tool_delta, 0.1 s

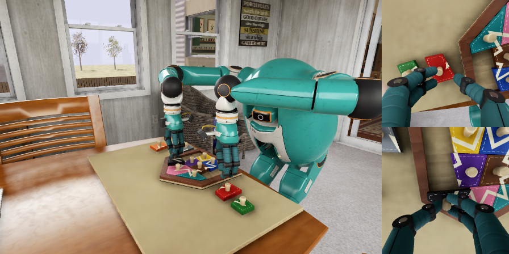R -62 335 782, 0 100 0, 55 0 -84, 6, tips 0 -13 145, 12 10 147, -12 11 147. L 98 318 612, 0 100 0, -26 0 97, 26, tips 0 22 146, 12 -21 147, -12 -21 147. Base. Camera 403, 0 29 96, 100 0 0

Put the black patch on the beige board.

R503496468500500500494t500504498i500496499m500497498 L514517487500500493501t500500500i500500500m500500500 B500500500
